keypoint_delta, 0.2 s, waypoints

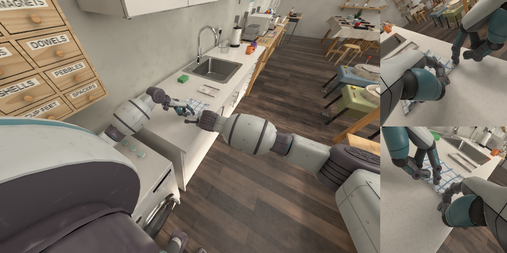R 64 618 536, -9 99 11, 19 -9 98, 0, tips 45 96 117, 40 136 150, 8 50 80. L -51 608 618, 13 99 -4, -82 8 -57, 0, tips 44 -96 117, 40 -136 150, 7 -50 80. Head 33 49. Camera 1535, 0 75 66, 100 0 0

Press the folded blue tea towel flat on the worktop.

R500500501t500500500i500501500m500500500 L487506509500500500500500500t500500500i499500500m500500500
